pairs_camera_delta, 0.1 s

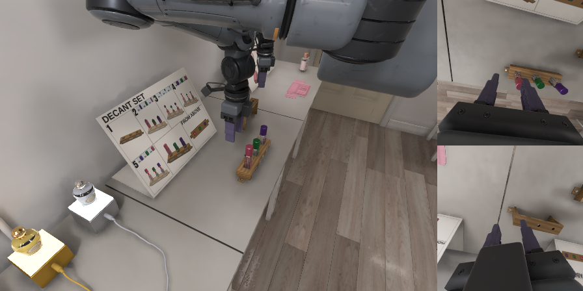R 192 -287 1103, -1 77 64, -4 64 -77, 42. L 48 -39 756, -1 77 64, 46 -57 68, 46. Camera 1440, 0 -77 -64

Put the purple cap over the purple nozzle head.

R: position x=+0 y=+0 z=+0 rotation rx=+0.0 ry=+0.0 rz=+0.0 | L: position x=-27 y=+18 z=-28 rotation rx=-0.1 ry=-0.1 rz=+0.0
